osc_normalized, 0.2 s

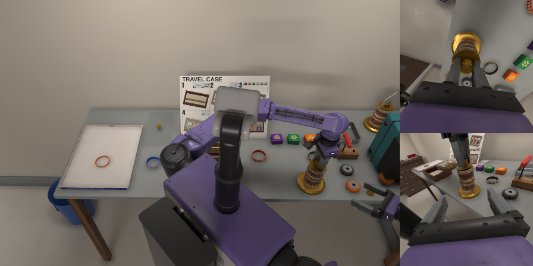R 584 -180 876, -8 98 -21, 100 8 0, 94. L 571 2 907, 0 0 -100, 53 85 0, 29. Base. Camera -267 -296 1858, 44 55 -71, 76 -64 -2

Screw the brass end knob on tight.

[0.000, 0.000, 0.000, 0.000, 0.000, 0.000, -1.00, 0.000, 0.000, 0.000, -0.003, 0.001, -0.538, 0.43, 0.000, 0.000, 0.000]
